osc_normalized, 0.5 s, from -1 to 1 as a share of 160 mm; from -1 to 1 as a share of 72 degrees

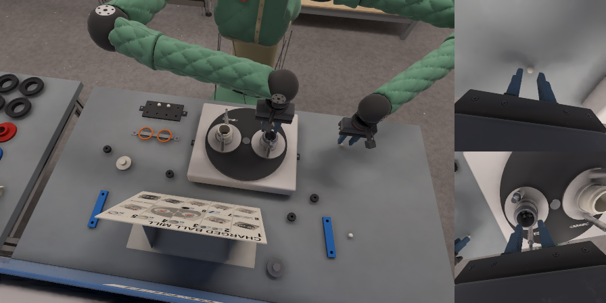R 649 206 162, 0 0 -100, 14 -99 0, 30. L 545 495 45, -1 0 -100, 14 -99 0, 30. Base. Camera 1129 196 903, -43 -12 -89, -28 96 0

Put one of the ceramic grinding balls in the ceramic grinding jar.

[-0.236, -0.449, 0.276, 0.000, -0.002, 0.000, 0.45, -0.003, 0.000, 0.002, 0.000, 0.000, 0.000, 0.45, 0.000, 0.000, 0.000]
